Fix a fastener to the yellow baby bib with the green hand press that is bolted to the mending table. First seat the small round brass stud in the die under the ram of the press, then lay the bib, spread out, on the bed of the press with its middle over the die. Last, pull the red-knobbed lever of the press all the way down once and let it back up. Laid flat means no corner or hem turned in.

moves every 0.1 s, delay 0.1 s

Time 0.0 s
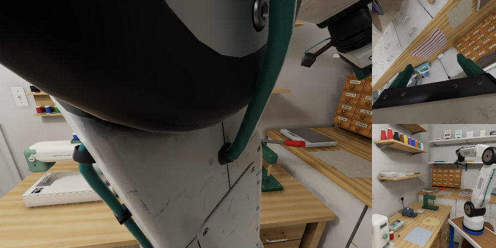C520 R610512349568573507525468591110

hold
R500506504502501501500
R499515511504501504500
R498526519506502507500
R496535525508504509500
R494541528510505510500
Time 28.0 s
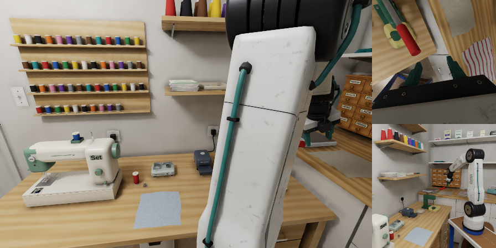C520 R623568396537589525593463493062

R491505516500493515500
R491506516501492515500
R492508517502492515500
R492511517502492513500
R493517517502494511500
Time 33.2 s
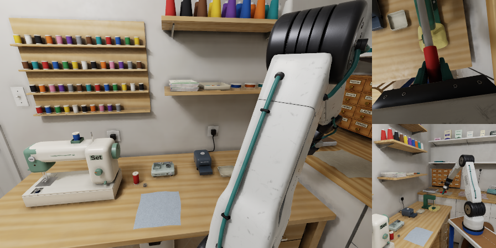C520 R616598411495594535599500513028

R499475507497499499500
R499483505499499499540
R499491503500500500540
R499497501501500501540
R499499500501500501540
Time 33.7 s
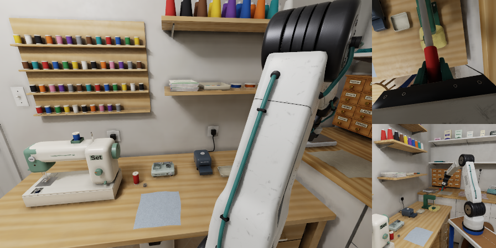C520 R616588414496595530599500513028

R499500500501500500540
R500500500501500500521
R500498499
R501491495
R501482491
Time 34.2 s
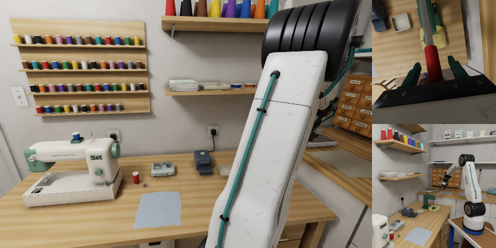C520 R615587414496595531599500513068

R502474486
R503471480
R504474471
R504479465
R505484463
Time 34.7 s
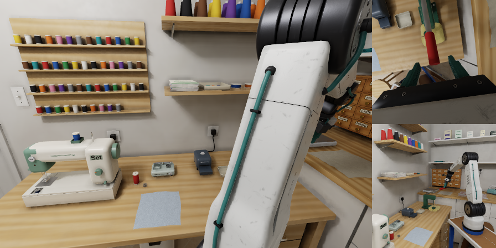C520 R617574402496595531599500513070

R504489465
R503492473
R502495482
R502498492
hold
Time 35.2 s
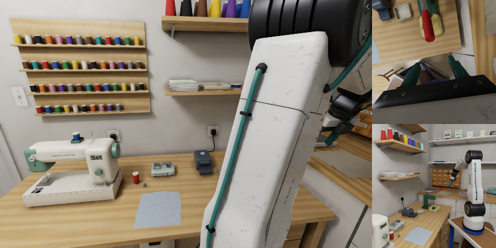C520 R619568387496595531599500513070

R500500500
hold
hold
hold
hold
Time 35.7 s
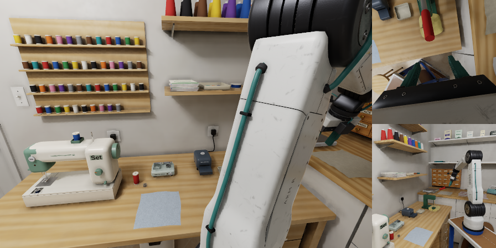C520 R619569387496595531599500513070

hold
hold
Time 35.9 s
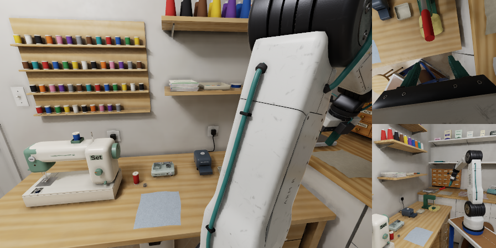C520 R619569387496595531599500513070

hold
hold
hold
hold
hold
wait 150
done
